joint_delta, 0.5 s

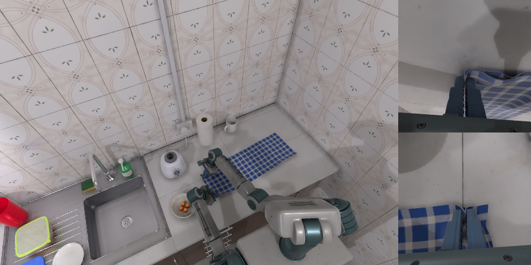R joints 39 -18 53 11 -90 -83, 684 41 879, -3 42 -91, 100 7 0, 6. L joints 11 -10 95 30 -100 103, 530 34 882, 4 -64 -76, 100 7 0, 2. Torso joints 857. Camera -10 277 2236, 60 -20 -77, -41 -91 -8

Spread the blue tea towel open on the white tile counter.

R498496546501459510495 L511502529514469523502
